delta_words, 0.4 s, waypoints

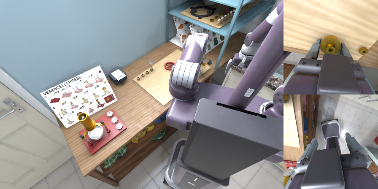R 476 684 625, 0 100 0, 91 0 -42, 94. L 341 922 903, 0 100 1, 71 -1 70, 66. Base. Camera 948, -9 79 60, 99 12 0

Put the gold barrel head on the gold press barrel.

R right 0 L left 97 up 57 near 63 ccw 24 close 13 B500500500
